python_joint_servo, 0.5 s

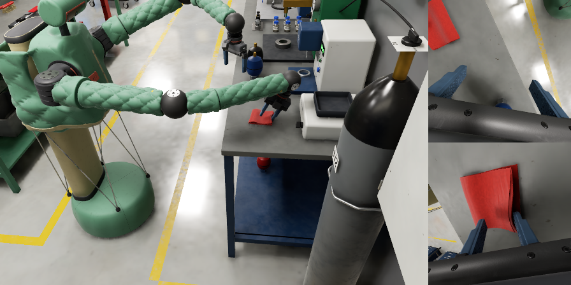R joints 88 10 -84 38 97 -112 -58, 994 -99 894, -42 2 -91, 91 -4 -42, 47. L joints 112 31 -104 92 108 -87 -72, 831 88 1049, 0 -1 -100, -77 64 0, 110. Torso joints 558. Camera 953 -1377 1813, -13 75 -65, 99 13 -5
right.servo_j([1.528, 0.177, -1.474, 0.660, 1.697, -1.958, -1.006])
right.gripper.move(0.047)
left.servo_j([1.953, 0.544, -1.814, 1.600, 1.890, -1.515, -1.256])
left.gripper.move(0.110)
torso.move(0.558)

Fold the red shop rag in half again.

right.servo_j([1.604, 0.198, -1.489, 0.711, 1.668, -1.879, -1.025])
right.gripper.move(0.084)
left.servo_j([1.956, 0.543, -1.813, 1.599, 1.893, -1.519, -1.256])
torso.move(0.555)
